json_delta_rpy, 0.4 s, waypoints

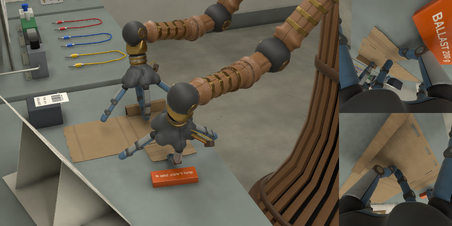R 717 -37 31, 0 24 -97, 0 97 24, 0, tips 0 -8 179, 145 0 158, 0 7 179, -145 0 158. L 717 210 43, 0 -53 -84, 0 84 -53, 30, tips 0 25 179, 145 0 158, 0 -24 179, -143 0 161. Base. Camera 1083 1423 847, -26 -84 -47, -95 32 -4

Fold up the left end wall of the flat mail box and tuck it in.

{"right": {"position": {"x": -0.6, "y": 0.3, "z": -20.5}, "rotation": {"roll": 0.0, "pitch": -0.2, "yaw": 0.0}, "thumb": {"thumb_x": 0.0, "thumb_y": 23.0, "thumb_z": -15.0}, "index": {"index_x": -13.9, "index_y": 0.0, "index_z": 10.4}, "middle": {"middle_x": 0.0, "middle_y": -33.0, "middle_z": -24.0}, "ring": {"ring_x": 13.2, "ring_y": 0.0, "ring_z": 10.1}}, "left": {"position": {"x": 0.0, "y": 1.0, "z": -2.1}, "rotation": {"roll": 0.3, "pitch": -0.2, "yaw": 0.2}, "thumb": {"thumb_x": 0.0, "thumb_y": 0.1, "thumb_z": 0.0}, "index": {"index_x": 0.3, "index_y": 0.0, "index_z": -0.3}, "middle": {"middle_x": 0.0, "middle_y": -0.2, "middle_z": 0.0}, "ring": {"ring_x": -4.5, "ring_y": 0.0, "ring_z": -4.4}}}
